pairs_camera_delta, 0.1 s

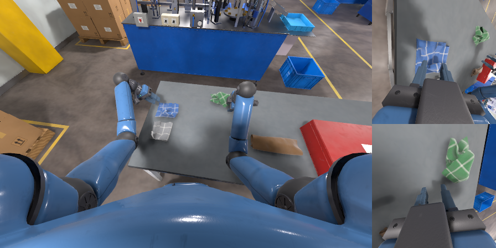R 271 -105 759, 4 19 98, 12 -98 18, 35. L -192 -150 790, 60 32 73, 80 -21 -57, 36. Base. Head 0 58. Camera 1482, 0 -53 -85

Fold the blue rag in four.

R: position x=+0 y=+0 z=+0 | L: position x=-3 y=-2 z=-5 rotation rx=+2.0 ry=-5.8 rz=+0.1 | base forward=+0 left=+0 turn_left=+0.0
